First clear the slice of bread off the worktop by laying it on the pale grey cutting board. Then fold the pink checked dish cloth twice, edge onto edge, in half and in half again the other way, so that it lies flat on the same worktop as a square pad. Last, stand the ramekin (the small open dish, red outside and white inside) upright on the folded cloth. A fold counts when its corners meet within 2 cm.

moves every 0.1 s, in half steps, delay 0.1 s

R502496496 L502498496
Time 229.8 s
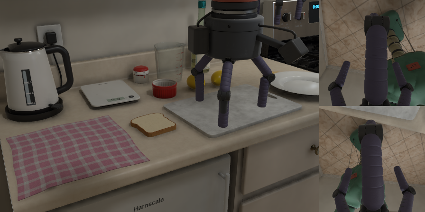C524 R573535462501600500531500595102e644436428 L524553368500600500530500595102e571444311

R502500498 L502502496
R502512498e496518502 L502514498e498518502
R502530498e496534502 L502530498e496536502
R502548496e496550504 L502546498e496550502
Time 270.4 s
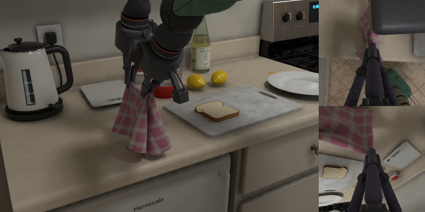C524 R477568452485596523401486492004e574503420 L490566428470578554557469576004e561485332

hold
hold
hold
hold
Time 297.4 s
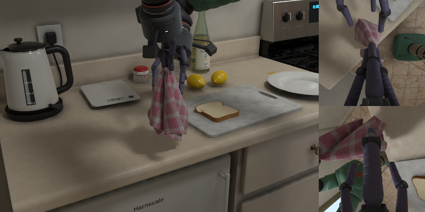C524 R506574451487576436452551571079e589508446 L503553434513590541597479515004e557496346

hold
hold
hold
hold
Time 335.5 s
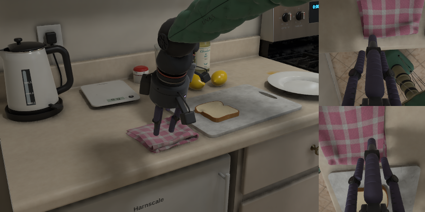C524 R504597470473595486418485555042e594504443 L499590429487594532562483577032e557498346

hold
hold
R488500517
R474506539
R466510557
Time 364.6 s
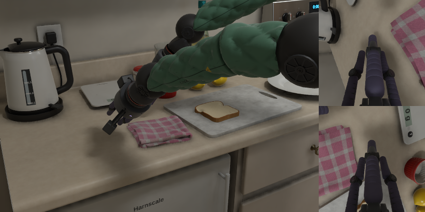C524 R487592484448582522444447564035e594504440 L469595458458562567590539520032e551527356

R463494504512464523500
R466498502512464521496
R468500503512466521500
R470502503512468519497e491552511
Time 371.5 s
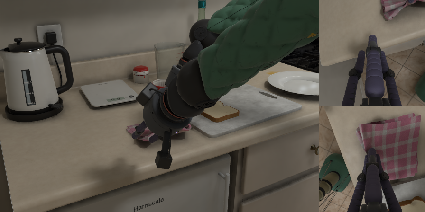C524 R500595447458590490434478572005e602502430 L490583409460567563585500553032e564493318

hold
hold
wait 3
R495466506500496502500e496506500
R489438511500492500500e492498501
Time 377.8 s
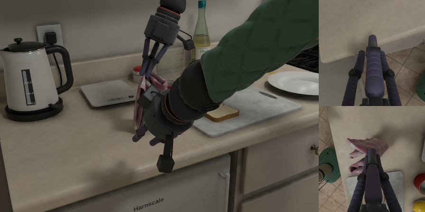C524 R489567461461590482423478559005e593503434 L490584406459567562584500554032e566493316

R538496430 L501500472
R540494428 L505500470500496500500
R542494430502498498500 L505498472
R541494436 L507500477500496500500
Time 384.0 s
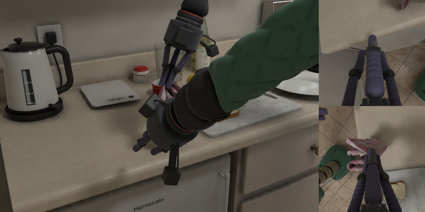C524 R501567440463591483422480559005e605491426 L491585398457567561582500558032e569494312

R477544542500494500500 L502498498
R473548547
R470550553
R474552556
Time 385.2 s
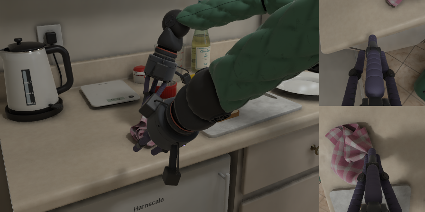C524 R486597469464592481420480557005e584523439 L491585398457567561582500558032e569494311

R487540529
R488534523
R493522511
R498508504
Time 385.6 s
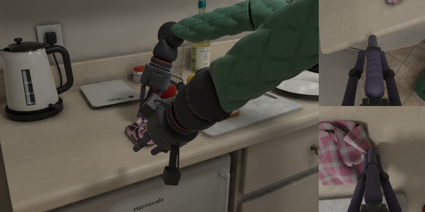C524 R484605474464591482420480556005e581533441 L491585398457567561582500558032e569494311

hold
hold
hold
hold
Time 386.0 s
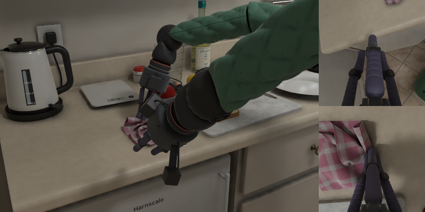C524 R483605475464591482420479556005e581533441 L491585398457567561582500558032e569494311

R502496498500500500514
R500494498500500500513
R496492500
R494492501500500500523
R494492501
R494490503
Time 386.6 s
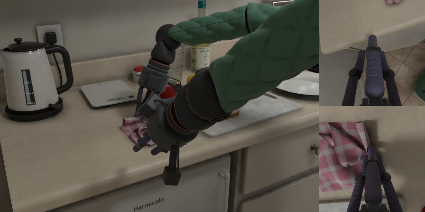C524 R482605475464591482420479556018e580534441 L491585398457567561582500558032e569494311

R496488502e488508503
R500488500e491498505
Re496496504
hold
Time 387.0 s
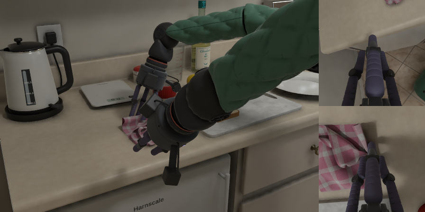C524 R481604476464591482420479556028e578534442 L491585398457567561582500558032e569494311

R504494496
hold
hold
hold
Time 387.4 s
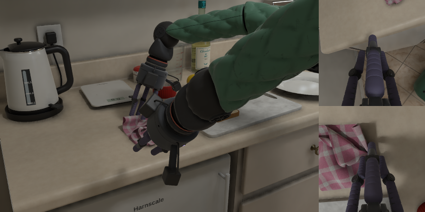C524 R481603476464591482420479556028e578534442 L491585398457567561582500558032e569494311

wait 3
Le502512502
hold
Le510520501
Le514526501
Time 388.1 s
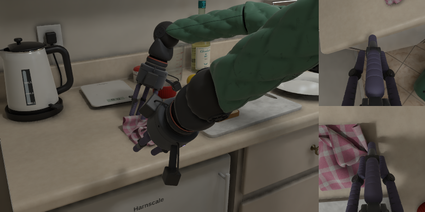C524 R481603476464591482420479556028e578534442 L491585398457567561582500558032e570495311

Le516530502
Le518532502
R504490496 L503498506500498498500e509526509
R504474500 L505504529501494492500
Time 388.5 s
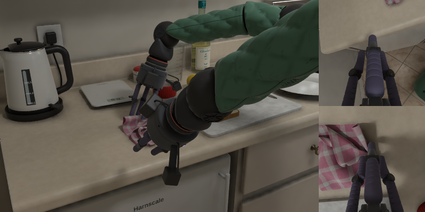C524 R481603476464591482420479556028e578534442 L491585398457567561582500558032e574500311

R506462503500502500500 L505510551501488486500
R510462499500508502500 L503512565500484482500
R517472490499516506500 L501510568500482480500
R525482476499526510500 L502506575500482478500
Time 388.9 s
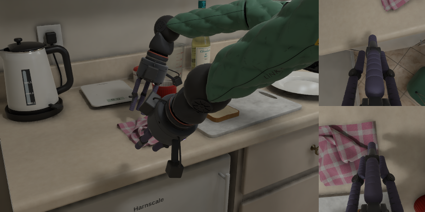C524 R482598477463591483422479559028e581527442 L491587408459571558577493563032e568498320

R529486471499532512500 L503508581500480478500
R530492467497536514500 L503508587501480476500
R527496469497536514500 L502512593501480476500
R527500471497536514500 L500514593501480476500
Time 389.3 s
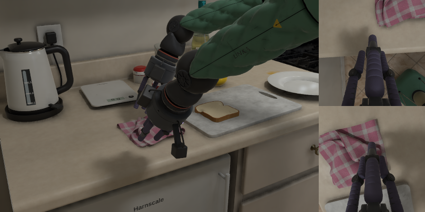C524 R486597472453588490437474573028e592513440 L491589423463577553567482572032e565505333

R527500471497536512500 L501516589500480478500
R527506473497534512500 L500518578500480480500
R525510476497530512500e530490481 L499516566500484482500
R518508484497520508500 L500512540501490488500
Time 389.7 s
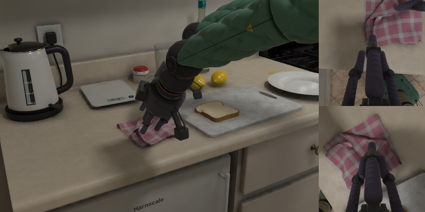C524 R491598468445583500457472586028e599507436 L491593439468582548555474580032e563514347

R509502491
hold
hold
hold
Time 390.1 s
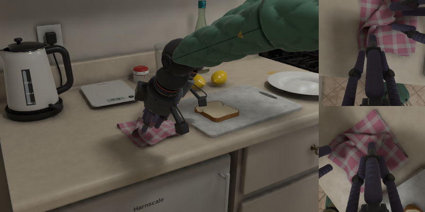C524 R493599466443582503463471589028e600507435 L491594443470583547551472581032e562516349

R502496498
L502496498
R502498502 L500504498500500500491
R499500510 L498520498
R494504515 L496534498500500500485
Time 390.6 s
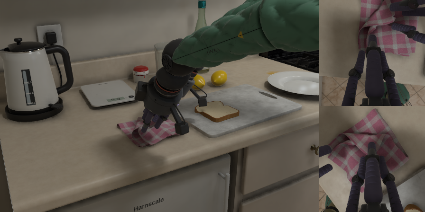C524 R493599467443582503463471589028e600508436 L491595443470583547551472581032e562518350

R492506515 L496540498
R493510511 L496536498
R496512504 L498530498
R490512499 L500522498
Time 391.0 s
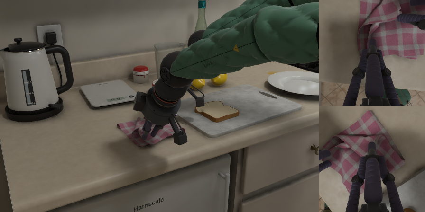C524 R491601470443582502463472589028e598510437 L490602443470583547551472581017e561522351

R476504499
R466498500
R460494502
R458496502
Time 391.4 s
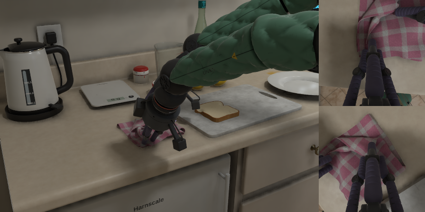C524 R486603470443582502463472588028e594514437 L489605443470583548551472581017e560523351

R456496501 L502498496
R454496499
R452492499
R452492499
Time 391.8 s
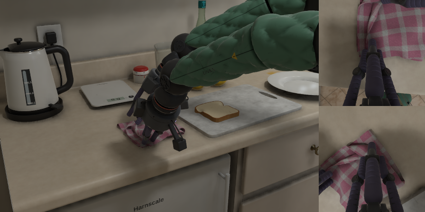C524 R478603471443582502463472589028e588520436 L489605443470583548551472581017e560523351

R454494501
R455496503502502500500
R453496505
R453492505
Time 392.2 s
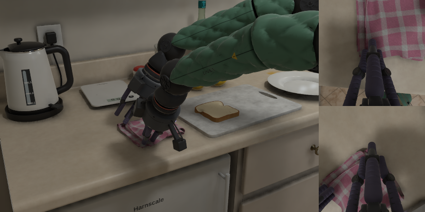C524 R469603472443582503463472589028e581527435 L489605443470583548551472581017e560523351

R457484504
R466466502
R475444503
R486442502
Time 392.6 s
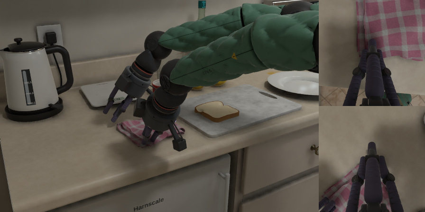C524 R461600473443582503464471589028e575532434 L489605443470583548551472581017e560523351

R494460499
R500484496
hold
hold
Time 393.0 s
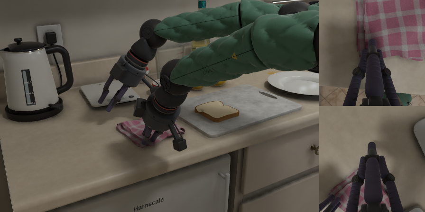C524 R460594473443582503464471589028e574532433 L489605443470583548551472581017e560523351

R512492483500492498500 L505478494
R523488468501484494500 L513460489502500500519
R538488448503472490500 L539452474508504505500e514440465
R549492433503466486500 L567458461511508507534e524422446
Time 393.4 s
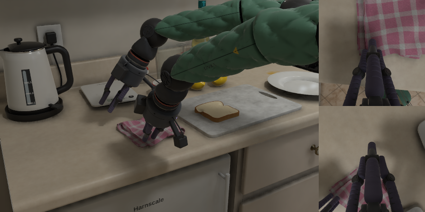C524 R462593469446584499455472585028e576527433 L492600442470582549552471580017e562517348

R556500424504460484500 L583468455515510508500e531428439
R559504422504458482500 L579474460515510508539e530442445
R559510422504458484500 L559486470512508505500
R557516422504460484500 L541494478506506505500
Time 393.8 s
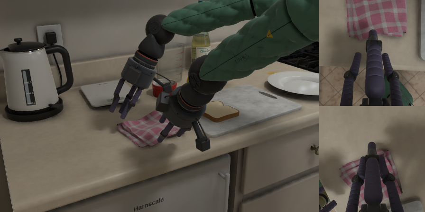C524 R472594456455589489433475570028e580518432 L505596434469576558558467575058e568505338

R557520422504460484500 L526500485504504502500
R552520429504462484500 L519502490
R538512450501474488500 L513502493502502500500
hold
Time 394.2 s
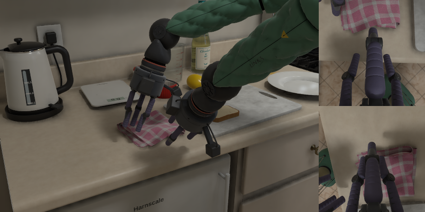C524 R480597444466592483418480554028e582514430 L509596433469574559560467573058e569504336

hold
hold
R498512498502494498500
R494526497502490496500
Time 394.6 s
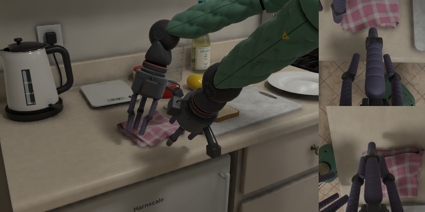C524 R481598443468593482416481552028e582514430 L509597433469574560560466573058e569503335

R492538499502488496500 L502496496
R494536501502492496500
R498530500
R502524498502498500492
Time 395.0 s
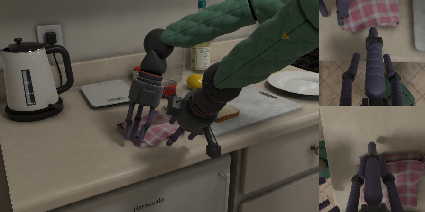C524 R480606443472594481413483546028e578521429 L509597433469574560560466573058e569503335

R504516498
R506512499500500500490
R506512501
R506514501
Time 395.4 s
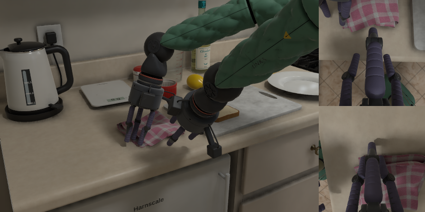C524 R480606444471594482413482545027e578521430 L509596432469574560560466573058e569503335

R506514501500500498490
R508512497500500498491
R509512495500500498494
R507510495
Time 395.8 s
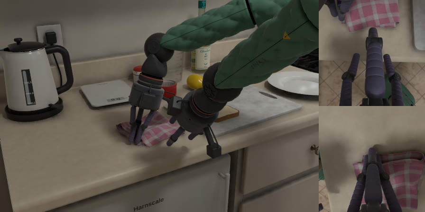C524 R480607445471594482413482546006e578522430 L509596432469574560560466573058e569503335

hold
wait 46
R507508495
R507500493
R507488495498498498500
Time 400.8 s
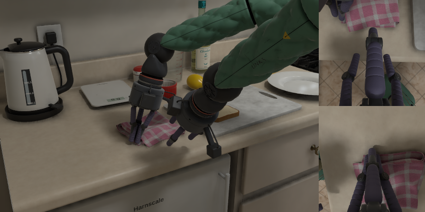C524 R480607445471594482413482546005e578521430 L509596432469574560560466573058e569503335

R506470501492498495500
R505454511487500495500
R506444519483502492500
R508444523483500490500
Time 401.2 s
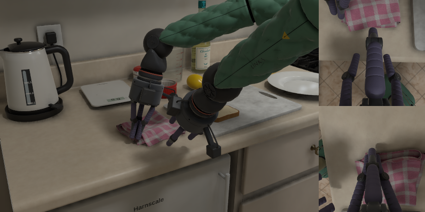C524 R481602446474594477412487546005e577521432 L509596432469574560560466573058e569503335

R507446529483500490500
R509450529483500490500
R508466519487500495500
hold
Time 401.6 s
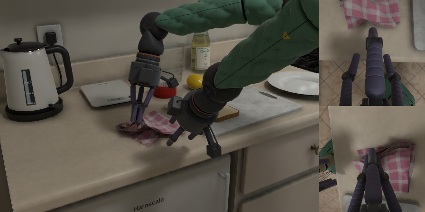C524 R481594451479592468412496547005e575526434 L509596432469574560560466573058e569503335

R504492498
hold
hold
L492500501497510510493
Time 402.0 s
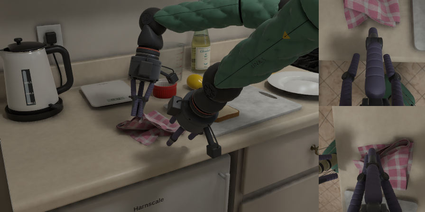C524 R482592452480592465412498547005e574529435 L509596432469574560560466573058e569503335

L483502504494520521486
L477504506493528529500
L475502505493530531480
L475504503491530531500
